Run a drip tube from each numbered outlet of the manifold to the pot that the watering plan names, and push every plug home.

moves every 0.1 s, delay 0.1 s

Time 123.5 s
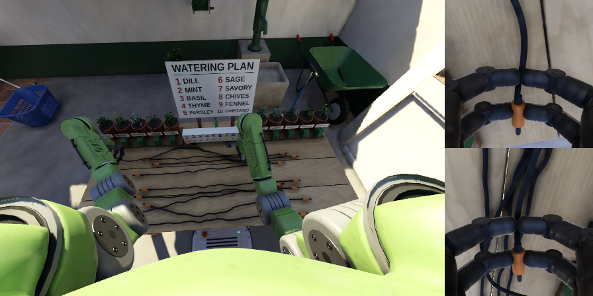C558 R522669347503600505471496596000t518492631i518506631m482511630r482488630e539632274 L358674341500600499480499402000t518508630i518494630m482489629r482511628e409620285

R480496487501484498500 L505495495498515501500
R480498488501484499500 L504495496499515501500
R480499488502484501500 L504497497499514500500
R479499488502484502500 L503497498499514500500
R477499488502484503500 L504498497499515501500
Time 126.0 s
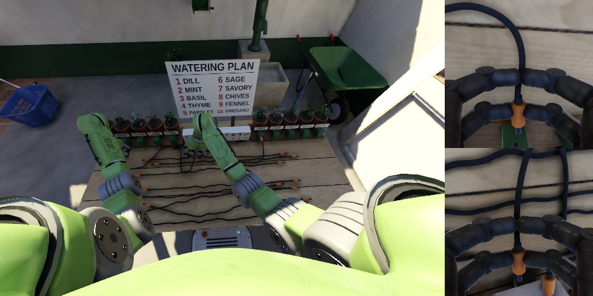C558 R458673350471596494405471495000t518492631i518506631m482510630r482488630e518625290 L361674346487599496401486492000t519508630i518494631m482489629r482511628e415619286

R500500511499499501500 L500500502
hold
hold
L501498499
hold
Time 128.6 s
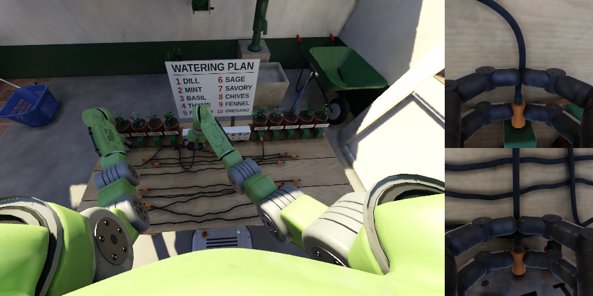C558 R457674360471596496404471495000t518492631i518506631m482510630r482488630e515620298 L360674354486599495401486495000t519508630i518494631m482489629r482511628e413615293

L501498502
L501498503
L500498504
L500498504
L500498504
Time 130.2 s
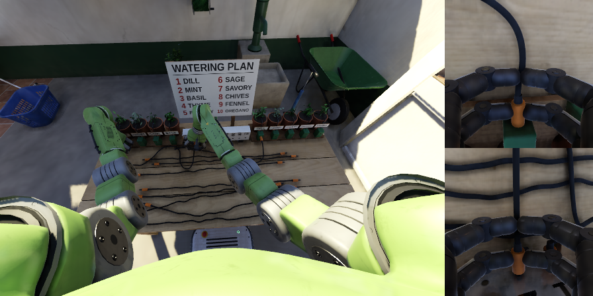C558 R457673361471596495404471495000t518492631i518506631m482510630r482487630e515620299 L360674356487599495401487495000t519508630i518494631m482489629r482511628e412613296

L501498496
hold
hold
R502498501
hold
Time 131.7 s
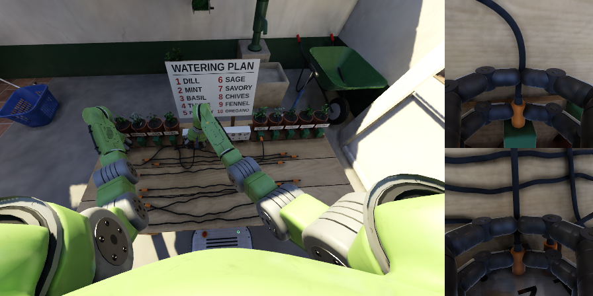C558 R457674361471596495404471495000t518492631i518506631m482510630r482488630e515619299 L360674355487599495401486495000t519508630i518494631m482489629r482511629e412614294

R501498506
hold
hold
R502498504 Lr500473480
R502498501
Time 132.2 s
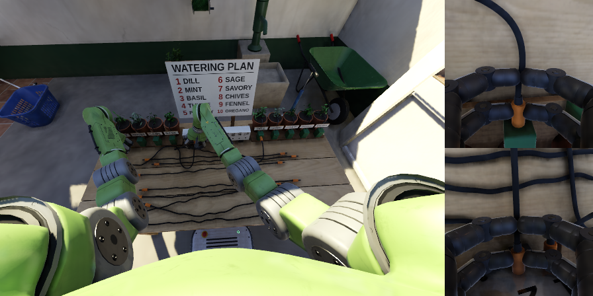C558 R457674362471596495404471495000t518492631i518506631m482510630r482487630e515619299 L360674355487599495401486495000t519508630i518494631m482489629r482511629e412613294

R502498499
R502499497
R502499497
R502499497
hold
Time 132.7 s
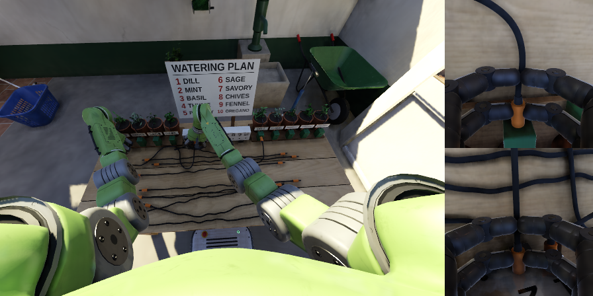C558 R457673361471596496404471495000t518492631i518506631m482510630r482488630e515620298 L360674354487599495401486495000t519508630i518494631m482489629r482511629e412614293

hold
Rt500519484i500473477m500475480r500526480 Lt500483486i500526478m500525482r500476483
Rt500508492i500487489m500486491r500515491 Lt500493493i500513489m500514491r500487492
Rt500495498i500505498m500502499r500500499 Lt500505499i500495498m500499500r500501500
Rt500490499i500512500m500508501r500494501 Lt500510501i500488500m500494502r500507502
Rt500490500i500513500m500508500 Lt499510502i500486501m500493502r500508502
Rt500493501m500508501r500493501 Lm500493501r500507502
Rt500498500i500504500m500503500r500497500 Lt500502500i500496500m500497500r500503501
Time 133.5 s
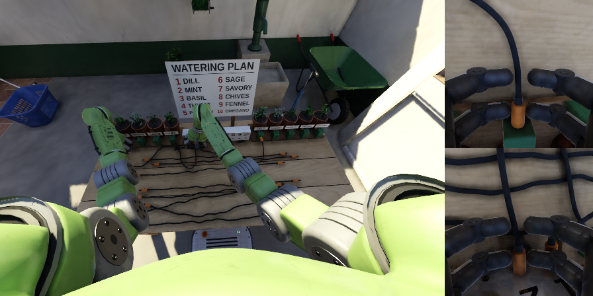C558 R457673361471596495404471495015t518483630i518515630m482516630r482484630e515620298 L360674354487599495401486495016t519517631i518485630m482484630r482516630e412614293

Rm500500501r500499500 Li500501500r500499500
R503494499t500501500i500499501m500499500r500501500 L502493499m500501500r500499500
R505484498m500499500 L503484499t500499500i500501500
R513479495502502499500 L505479496501498500500
R524481488503506496500 L509483493502493499500
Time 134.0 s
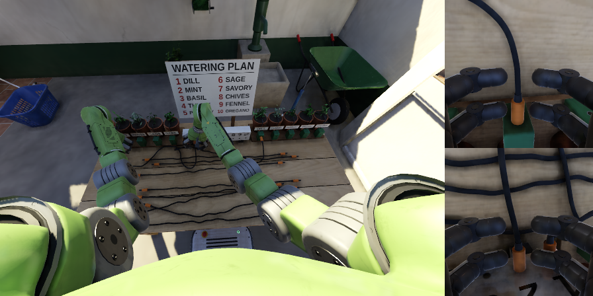C558 R458669360471596496404471495020t518482630i518518631m482519631r482482631e517620296 L361670354487599495401486495020t519518631i518482630m482481631r482518631e413613292

R534488481504509494500 L513489489503489498500
R541493477504509494500 L517493485504487497500
R545497477504510494500 L520495483505486497500
R546498481503510494500 L522497483505485497500
R547498487502512494500 L522498485504485497500
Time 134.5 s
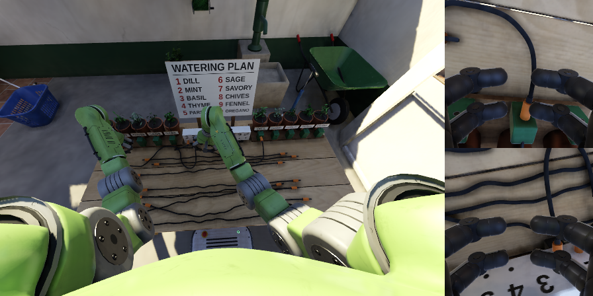C558 R477665352480598507403479508020t518482630i518518631m482519631r482482631e527629282 L368666348491600500404491474020t518518631i518482630m482482631r482518631e418619285

R549499492499514495500 L521500487503485497500
R549500495498515496500 L520500490502485498500
R549500497497514496500e516498490 L520500492501485498500
R549500497497514496500 L520499494500485498500
R549501498498515496500 L520500494500485498500
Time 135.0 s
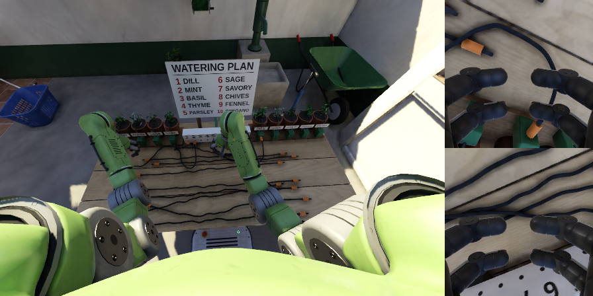C558 R501665349488599510406486531020t518482630i518518631m482519631r482482631e535631275 L378667343494600503414496449020t518518631i518482630m482482631r482518631e424624278

R550503498498515497500 L520502494500484499500
R550502499498514497500 L520501494501484499500
R551502499498514497500 L521501495501485499500
R550501500498514497500 L520502496500485499500
R550501500498514497500 L520503496500485499500
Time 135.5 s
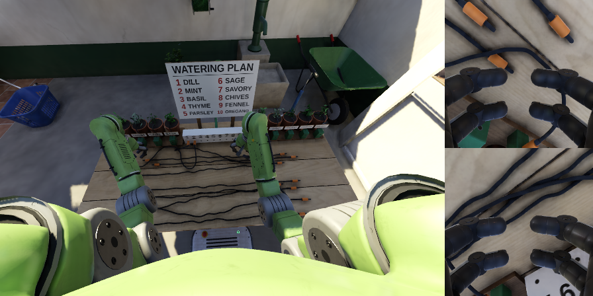C558 R524666348494599509415491552020t518482630i518518631m482519631r482482631e541632272 L387668341495600503430498429020t518518631i518482630m482482631r482518631e428627275

R550501500498514496500 L520503496500485499500
R549501500498515496500 L519503496500484498500
R548502500498515496500 L519503497501484498500
R547502500498515497500 L519504497501485499500
R547502499498515498500 L518505497500485499500
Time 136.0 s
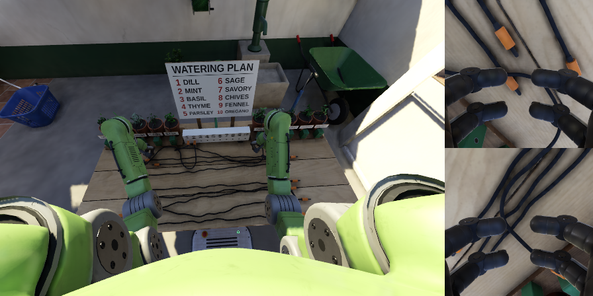C558 R552667349502600505433497574020t518482630i518518631m482519631r482482631e547631274 L398670339496600502455500411020t518518631i518482630m482482631r482518631e433631271

R546503499498516500500 L517505497500485498500
R544507499497516502500 L516507497500485498500
R543511499497516504500 L516510498500485498500
R542515499498515504500 L515512499499484498500
R539517500498515504500 L514513499499485497500
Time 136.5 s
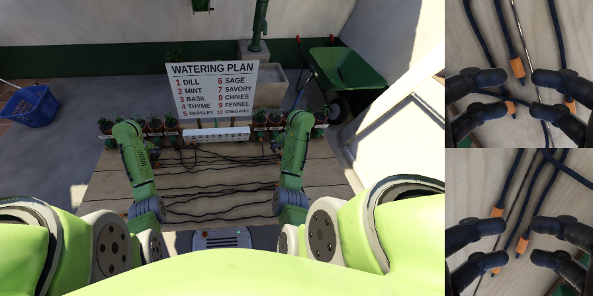C558 R572671349499600500454500589020t518482630i518518631m482519631r482482631e553630278 L406674339498600501477501403020t518518631i518482630m482482631r482518631e435634270

R534517500498513504500 L512512499500487498500
R528514500499511503500 L509510498500490498500
R522510500500508502500 L507508498500492498500
R514506500500506501500 L504505499500495499500
hold
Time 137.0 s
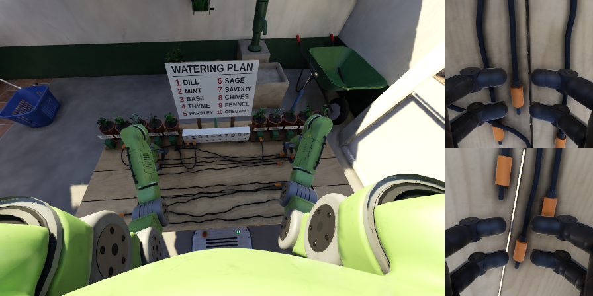C558 R589679349492600498475500597020t518482630i518518631m482519631r482482631e561631283 L412680338502600500500500400020t518518631i518482630m482482631r482518631e436637268

R501500499
hold
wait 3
R499499499 L499500499
hold
hold
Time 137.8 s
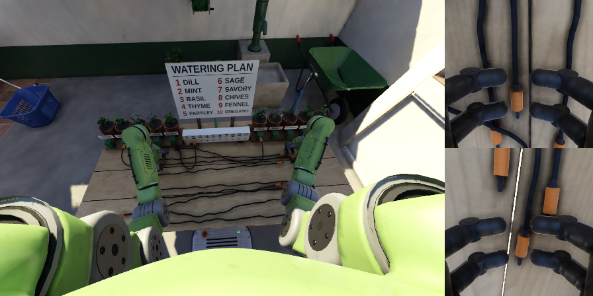C558 R590680349492600498477500597020t518482630i518518631m482519631r482482631e561631283 L412681338502600500501500400020t518518631i518482630m482482631r482518631e437637268

hold
R499500500 L499500499
R499502500 L499502499
R499503500 L500504499500499500500
R499505500 L500504499
R498505500 L500504500
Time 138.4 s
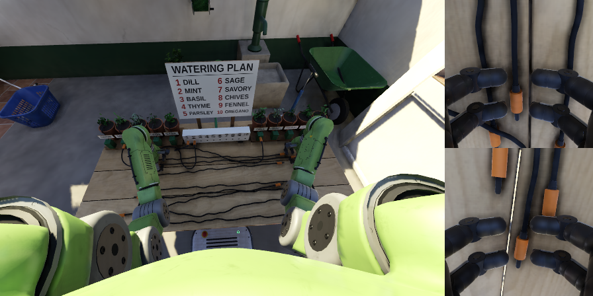C558 R589681350492600498477500597020t518482630i518518631m482519631r482482631e561631283 L412682338502600500502500400020t518518631i518482630m482482631r482518631e437637268

R498505500 L500505499501499500500
R499505500 L501505499
R500505499500501500500 L500504499
R500505499 L501504500
R499505500 L501504500
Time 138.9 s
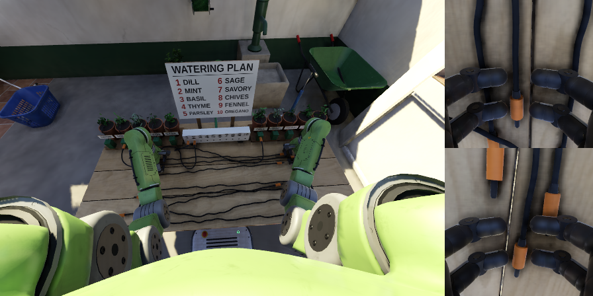C558 R589684350492600498478500597020t518482630i518518631m482519631r482482631e561632283 L412684339502600501503501400020t518518631i518482630m482482631r482518631e437638267

R499505500 L501504500500499501500
R500499499 L500499499500500500500
Ri500502501
Ri500502501
hold
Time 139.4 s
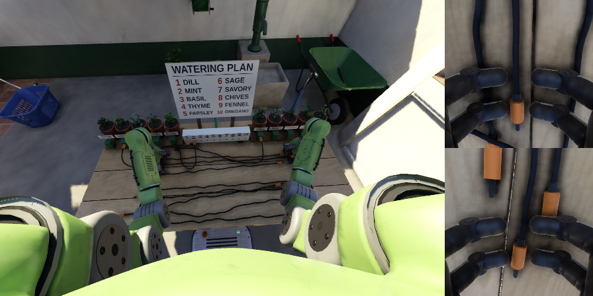C558 R589684350492600498478500597019t518482630i518518630m482519631r482482631e561632283 L412685339502600501502501400020t518518631i518482630m482482631r482518631e437638267

hold
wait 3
R500500497 L500500500500499501500
R500500496
R500500495
R500500495 L499501499
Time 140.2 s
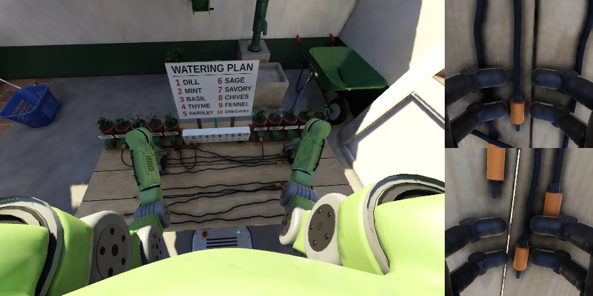C558 R589684349492600498478500597020t518482630i518518630m482519631r482482631e561633282 L412685339501600501503500400020t518518631i518482630m482482631r482518631e437638267

R500500494
R500500494 L499501500
R500502495501501500500 L500501500
R501503496 L500501500
R500504497m500499500 L500501500
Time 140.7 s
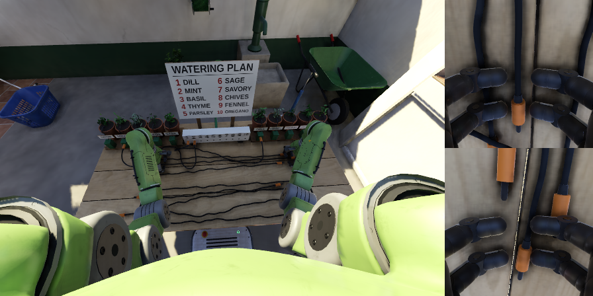C558 R589685347492600499478499598020t518482630i518518630m482518631r482482631e560634280 L412686339501600501503501400020t518518631i518482630m482482631r482518631e437638268

R500504498
R500500500500500500500
R500499499i500500501 L500499499
hold
hold
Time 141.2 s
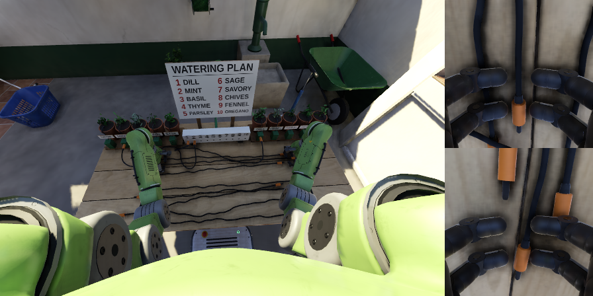C558 R589685347492600500479499598020t518482630i518518631m482518631r482482631e560634280 L412686339501600501503501400020t518518631i518482630m482482630r482518631e437638268

hold
hold
hold
hold
R499502499499500500500 L500501499
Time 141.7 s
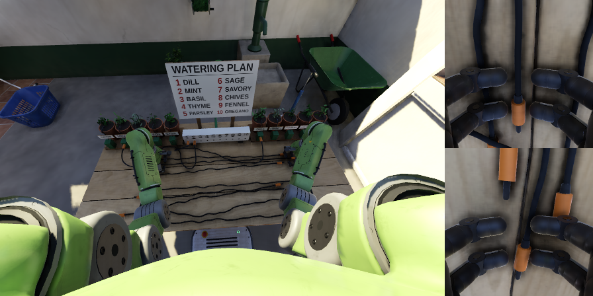C558 R589685347492600499479499598020t518482630i518518631m482518631r482482631e560634280 L412686339501600501503501400020t518518631i518482630m482482631r482518631e437638268

R499504498 L500502499
L500502500
Lm500501500
hold
L500501499
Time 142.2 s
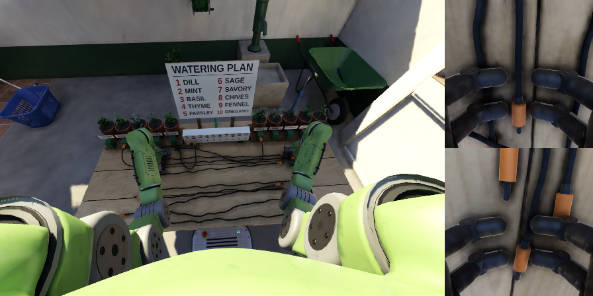C558 R589685347491600500479499598020t518482630i518518630m482518631r482482631e560634280 L412686340501600501503501400020t518518631i518482630m482482630r482518631e437638268

Lm500500501
hold
Li500500501
hold
hold
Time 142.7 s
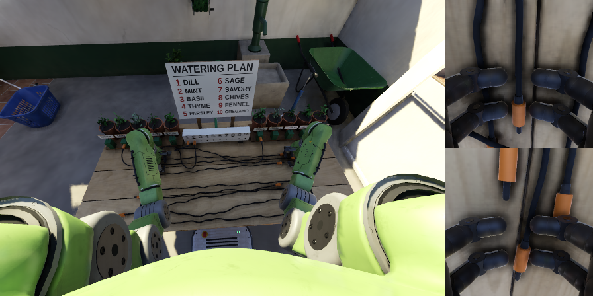C558 R589685347491600500479498598020t518482630i518518630m482518631r482482631e560634280 L412686339501600501503501400020t518518631i518482631m482482631r482518631e437638268

Rt500503500i500497501m500497500r500503500 Lt500497500i500503500m500503500r500496500
Rt500505500i500496500m500495500r500505500 Lt500495500i500505500m500505500r500495500
Ri500496500m500495500r500505500 Li500506500r500495500
Rt500504500i500495500m500495500r500505500 Lt500496500i500506500m500505500r500495500
Rt500503500m500495500r500505500 Lt500497500i500506500m500505500r500495500
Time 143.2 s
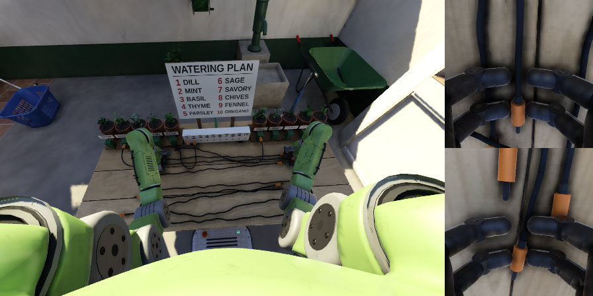C558 R589685347491600500479498598011t518487630i518514630m482513631r482486631e560634280 L412686340501600501503501400010t518513631i518486631m482485631r482513631e437638268

Rt500503500i500497501m500500499r500500499 Lt500497500i500506499m500502500r500499500
Rt500503500i500497501m500501499r500500499 Lt500497500i500506499m500500499
R500504498t500503500i500497501 Lt500497500i500506499
Rt500504500i500497501 Lt500496499i500506499
Rt500504500i500497501 Lt500496499i500502499
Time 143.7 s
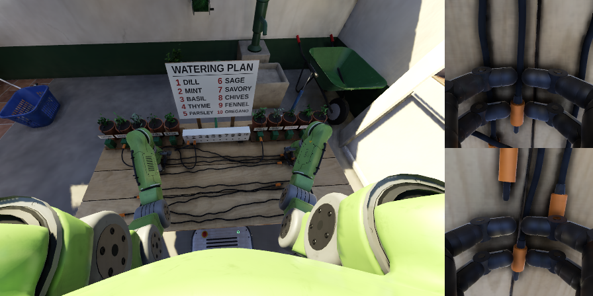C558 R589685347491600500478498598001t518492630i518509629m482514630r482486631e560634280 L412686340501600501503501400002t519509631i518491632m482485630r482513631e437638268

Rt500504500i500497501 Lt500495499
Rt500504500i500497501 Lt500496497i500509495m500507497r500492496
Ri500497501 Lt500489491i500521485m500519489r500480487
Rt500505499i500496501 Lt500482485i500530475m500528480r500472478
Rt500505499 Lt500481484i500531473m500529479r500472477
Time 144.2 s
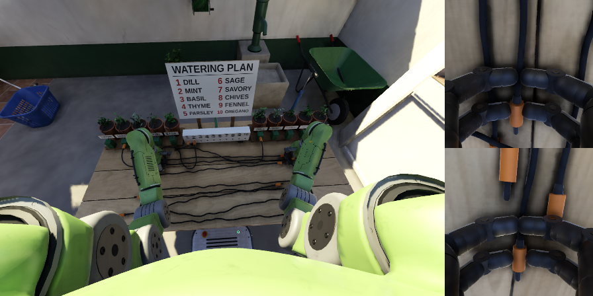C558 R590685347491600500478498598000t518494632i518506630m482514630r482486631e560634280 L412686340501600501503501400000t519507630i518492631m482486629r482509629e437638268

Rt500506498i500495500 Li500530475r500473479
Lm500528480
Ri500494499
Rt500505495i500495496m500496498r500504498
Rt500512490i500485489m500486492r500514492
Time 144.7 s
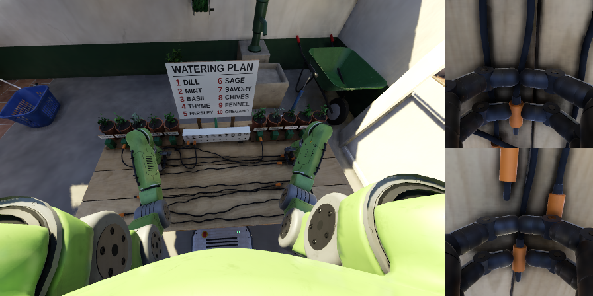C558 R590685347491600500478498598000t518495633i518506632m482513630r482487630e560634280 L412686340501600501503501400000t519507630i518493630m482487629r482509629e437638268

Rt500518484i500476480m500477484r500523484
Rt500522480i500471474m500472478r500528478
Rt500521482
Ri500471475m500472479
hold
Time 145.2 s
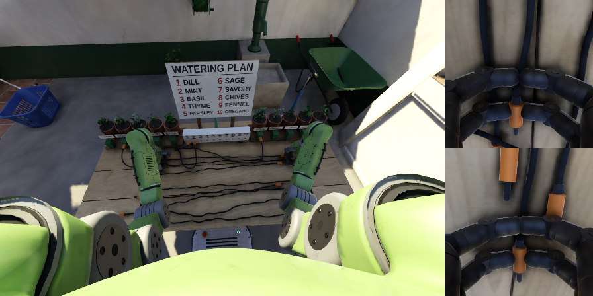C558 R590685347491600500478498598000t518497630i518506630m482512629r482488629e560634280 L412686340501600501503501400000t519507630i518493630m482487629r482509629e437638268

hold
hold
hold
hold
hold
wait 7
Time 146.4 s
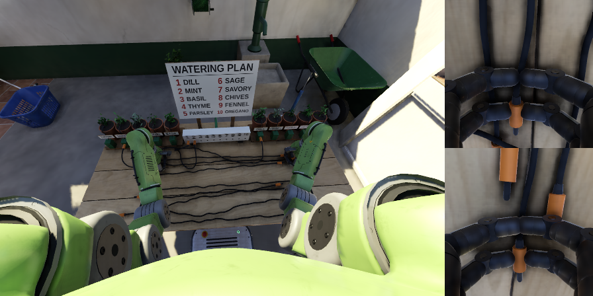C558 R590685347491600500478498598000t518497630i518506630m482512630r482488630e560634280 L412686340501600501503501400000t519507630i518493630m482487629r482509629e437638268

hold
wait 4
R500495497 L500494498
R500486493499501498500 L500486497
R500483481499503495500 L500480492500503501500
R499486466500504493500 L500480486500506502500
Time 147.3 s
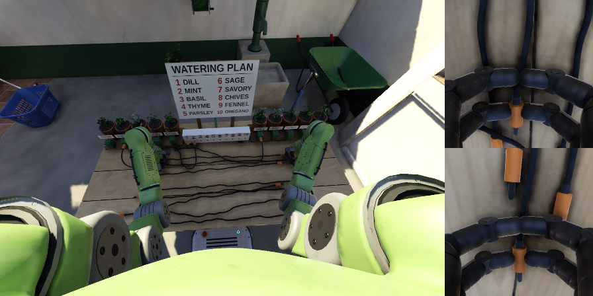C558 R589681345493600499479499598000t518497630i518506630m482512630r482488630e560634279 L412683338501600501503501400000t519507630i518493630m482487629r482509629e437638267

R497491456500505493500 L500484479500509503500
R496494454500505493500 L501489477499511503500
R494497458500504492500 L501494484499511502500
R490498466500501492500 L501497495500511502500
R478498477499494494500 L500498500500512501500
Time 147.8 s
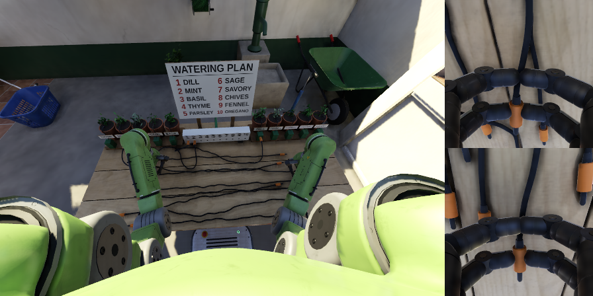C558 R587678324507600501486500599000t518497630i518506630m482512630r482488630e549638258 L412676331496600501484501401000t519507630i518493630m482487629r482509629e440637261

R466497486499488496500 L501498500499512500500
R457498490500486497500 L502497499500512500500
R455499492501487498500 L503497499500512501500
R455501493500488499500 L504497499500512501500
R455501495500488499500 L505498500500512500500
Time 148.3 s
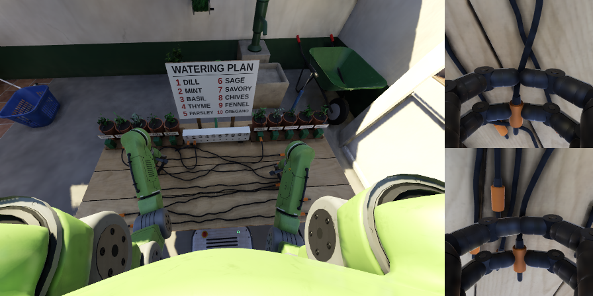C558 R569677319513599503467501595000t518497630i518506630m482512630r482488630e544638247 L413675331495600502465500406000t519507630i518493630m482487629r482509629e440636260

R454500496501487500500 L506498501501512500500
R454498497502487501500 L505498501501511500500
R454498498502487502500 L505498500500511500500
R454498499502487503500 L505498500500512501500
R453498501502487503500 L506498500501512501500
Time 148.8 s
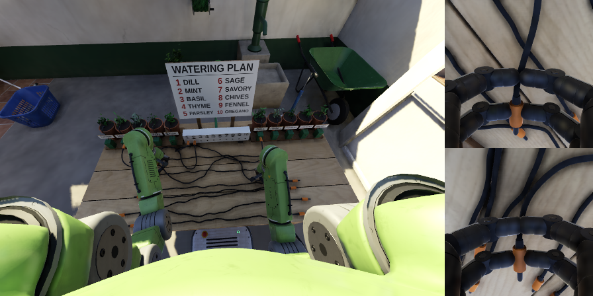C558 R546676317513599508447500585000t518497630i518506630m482512630r482488630e545638240 L416675331496600503447500416000t519507630i518493630m482487629r482509629e441636260

R453498502502487503500 L506498501501512500500
R453499504502488504500 L506498501500512500500
R454500505501488504500 L506499501500512500500
R454500507501487503500 L506499500500511501500
R455500507502486503500 L505499500501511501500
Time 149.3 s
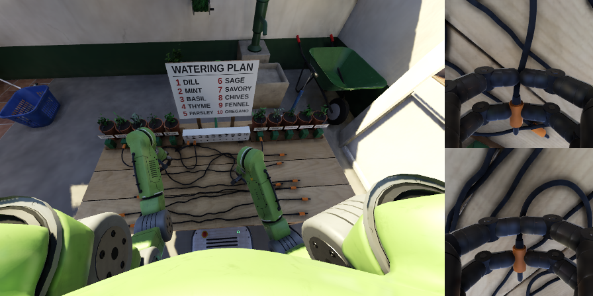C558 R519676320506599513428495569000t518497630i518506630m482512630r482488630e546640246 L419674332496600505428500430000t519507630i518493630m482487629r482509629e442636259

R455499508502486504500 L505499501500512500500
R456498510502486504500 L505499501500512499500
R457498510501485504500 L505499502499512499500
R460498510501484505500 L505500502499512500500
R462498510500484506500 L506500503499512500500
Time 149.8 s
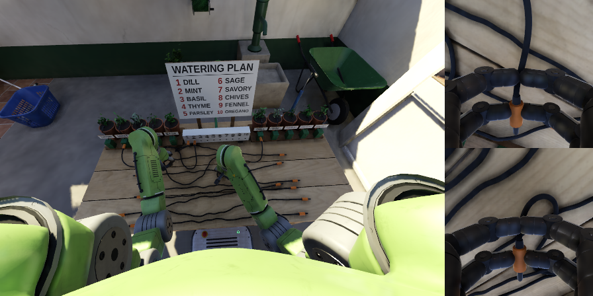C558 R497676325497599516413489548000t518497630i518506630m482512630r482488630e541640256 L422674333497600505415500447000t519507630i518493630m482487629r482509629e442635259

R463499511499485506500 L506500504499511500500
R464499513498485506500 L506500505499511499500
R466499514498485506500 L505500507499512499500
R469500516498485506500 L505500508499512499500
R472500518499485506500 L505501508499512500500
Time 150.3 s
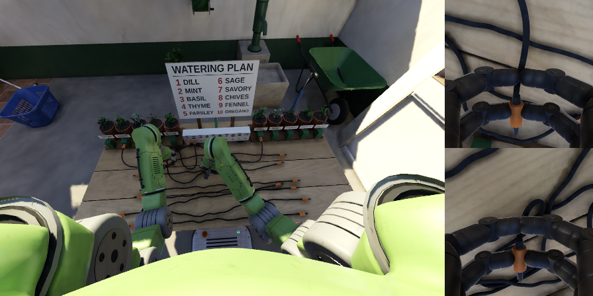C558 R478676331484598510405482524000t518497630i518506630m482512630r482488630e532639267 L425674337499600503406500466000t519507630i518493630m482487629r482509629e442633263

R478500520499485506500 L504501508499512500500
R482500522498485506500 L504500510500511499500
R486501526495486505500 L503501514499511499500
R489501530493487504500 L502502518498511500500
R493501532492489503500 L502502522497509500500
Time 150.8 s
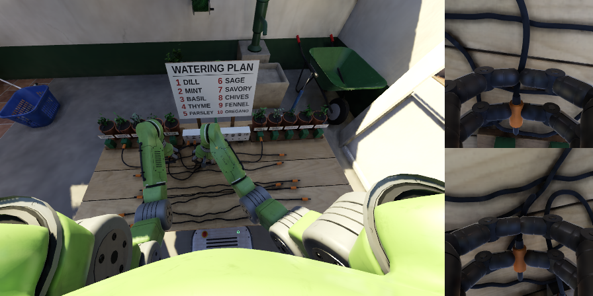C558 R468677344475597497403475500000t518497630i518506630m482512630r482488630e524633282 L426675344500600501401500486000t519507630i518493630m482487629r482509629e441631270

R495501531492491503500 L501502524497506500500
R497501525494493502500 L501501520498504500500
R499500518496495502500 L501500514499503500500
R500499509498498501500 L501499506
R501498503
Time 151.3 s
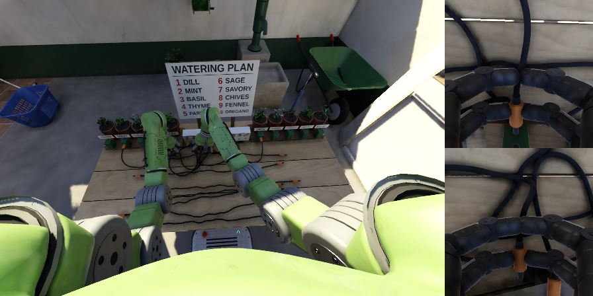C558 R466677354473595483405471492000t518497630i518506630m482512630r482488630e519624297 L426676352500600496400500494000t519507630i518493630m482487629r482509629e440628279

hold
hold
hold
hold
L501499500
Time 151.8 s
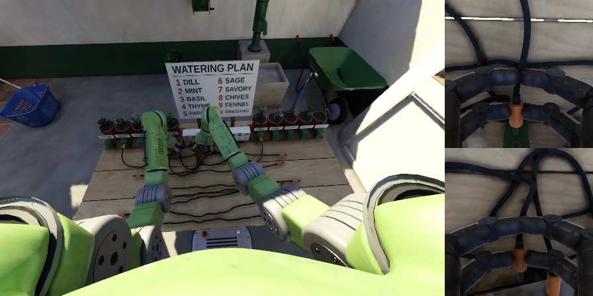C558 R466677355473595484405471492000t518497630i518506630m482512630r482488630e519624297 L426676352500600497400500494000t519507630i518493630m482487629r482509629e440628279

L501499500
hold
R500500499500500500500
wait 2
R501499500
R501498500501501500500
R501497501502501500500 L500498500
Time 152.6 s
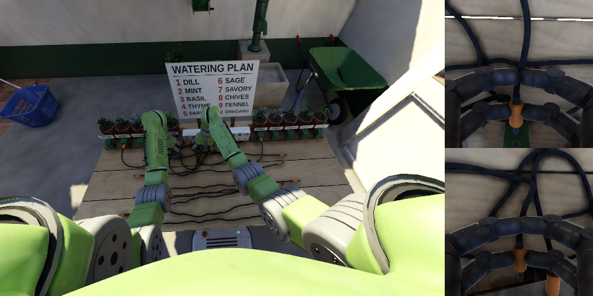C558 R466677355473595484405471492000t518497630i518506630m482512630r482488630e519624297 L426676352500600497400500494000t519507630i518493630m482487629r482509629e440628280

R501497501503502500500
R500496502504502501500 L500497501499500500500
R500496502504502501500m500472478
R500495502504502501500 L500497500
R501496500 L500498499
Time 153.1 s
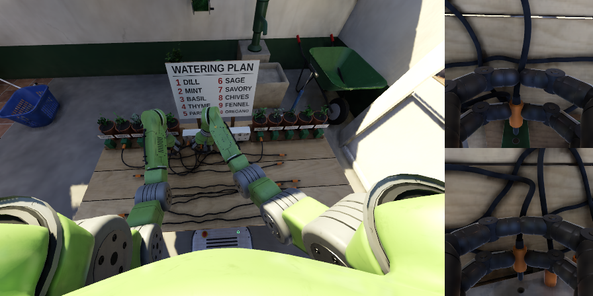C558 R466676356472595490405471494000t518497630i518506630m482512630r482488630e520625295 L426676353500600496400500494000t519507630i518493630m482487629r482509629e440628281

hold
R501499499501500500500
hold
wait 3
R502500499
hold
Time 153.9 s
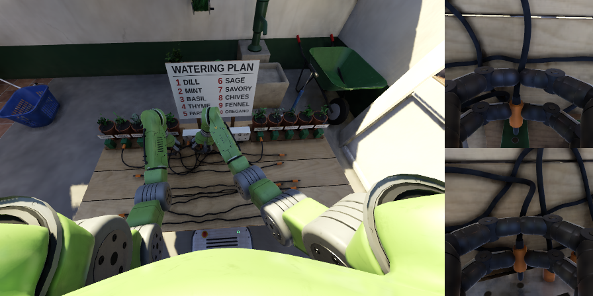C558 R466675356471595493405471494000t518497630i518506630m482512630r482488630e521626294 L426675353500600496400500494000t519507630i518493630m482487629r482509629e440627281

hold
hold
L501499499
R500498500 L501499500500500499500
R500498502
R500499503 L501499502
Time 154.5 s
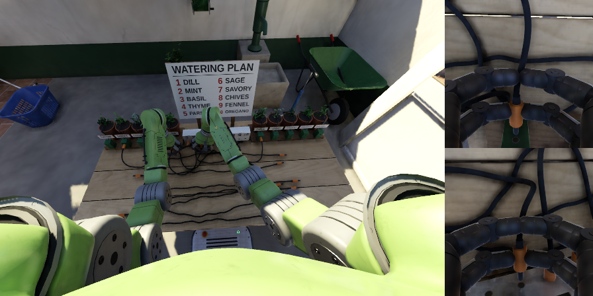C558 R466675357471595493405471494000t518497630i518506630m482512630r482488630e520626294 L426675353501600496400501494000t519507630i518493630m482487629r482509629e439627281

R501499503 L502499503
R501498503500499500500 L502499504
R501498503 L501499503
R500499503500500500500 L501499502
R500499503 L501499502500499500500
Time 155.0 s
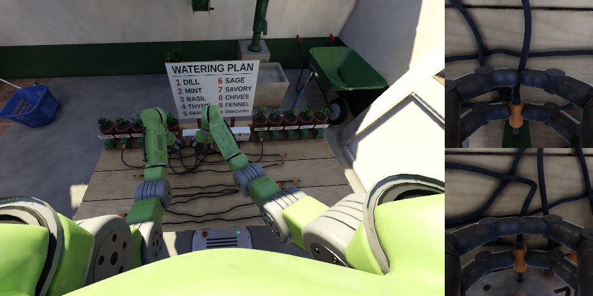C558 R466675358472596492405471493000t518497630i518506630m482512630r482488630e520625296 L426675355501600496400501494000t519507630i518493630m482487629r482509629e439627283

R501499503 L501499503
R501499504 L501499504
R500499503 L500499503
R501499503 L501499502
R501499502 L501499502
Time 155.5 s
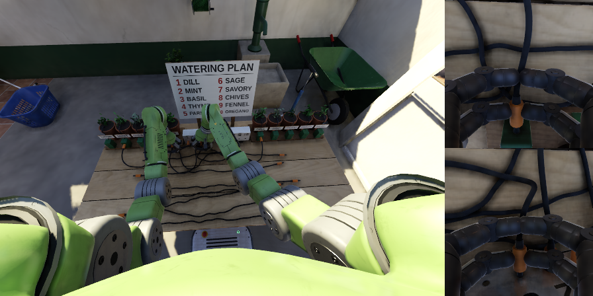C558 R466675360472596492405471494000t518497630i518506630m482512630r482488630e520623298 L426675357501600496400501493000t519507630i518493630m482487629r482509629e439626285

R501499502
hold
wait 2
R501498501
R501498502
R501498503
